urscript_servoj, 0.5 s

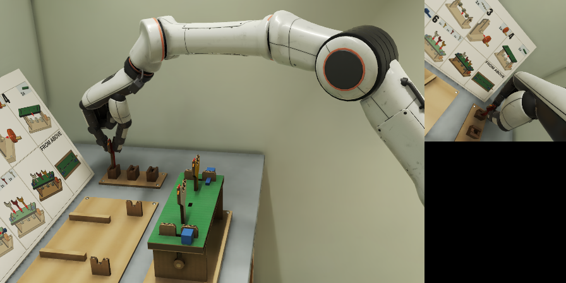R joints 20 38 59 -1 53 -48, 822 -235 91, 4 -14 -99, 100 8 3, 0, tips 21 53 176, 23 76 178, 9 62 96, -14 57 85, -30 58 77. Torso joints 316. Base. Camera 301 630 534, 27 -87 -41, -96 -29 -1
servoj([0.3574, 0.6633, 1.0307, -0.0117, 0.9223, -0.8330])
rq_move(255)
set_thumb([0.021, 0.053, 0.176])
set_index([0.023, 0.076, 0.178])
set_middle([0.009, 0.062, 0.096])
set_ring([-0.014, 0.057, 0.085])
set_little([-0.030, 0.058, 0.077])
set_torso([0.316])
set_base([0.000, 0.000, 0.0000])

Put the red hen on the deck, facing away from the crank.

servoj([0.3552, 0.6640, 1.0000, -0.0370, 0.9555, -0.8187])
set_thumb([0.022, 0.061, 0.174])
set_index([0.024, 0.069, 0.176])
set_middle([0.009, 0.063, 0.090])
set_ring([-0.014, 0.058, 0.081])
set_little([-0.030, 0.059, 0.072])
